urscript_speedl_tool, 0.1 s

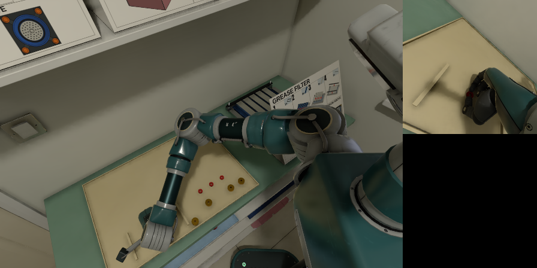R -234 797 241, 0 100 0, -56 0 83, 4, tips 18 33 106, 18 60 108, 7 43 67, -10 40 60, -21 39 54. Base. Camera 1649, -5 76 65, 100 7 0

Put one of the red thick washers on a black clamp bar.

speedl(in_tool([-0.006, 0.006, -0.026, 0.00, 0.00, 0.00]), a=5)
rq_move(255)
set_thumb([0.000, 0.000, 0.000])
set_index([0.000, 0.000, 0.000])
set_middle([0.000, 0.010, -0.009])
set_ring([0.000, 0.000, 0.000])
set_little([-0.003, 0.010, -0.013])
set_base([0.000, 0.000, 0.00])
